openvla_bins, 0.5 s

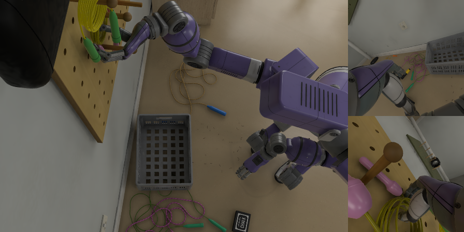R -205 -200 928, -95 -16 -28, -12 98 -17, 39, tips 15 20 125, 21 74 125, 4 74 125, -12 75 122. L 343 231 1652, -1 34 94, 78 -58 22, 96, tips 15 12 123, 21 -106 124, 4 -106 125, -13 -107 122. Camera 2034, 1 -34 -94

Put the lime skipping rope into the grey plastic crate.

128 128 128 128 128 128 52 128 135 128 128 121 128 128 121 128 128 121 128 128 128 128 128 128 128 255 128 128 128 128 128 128 128 128 128 128 128 128
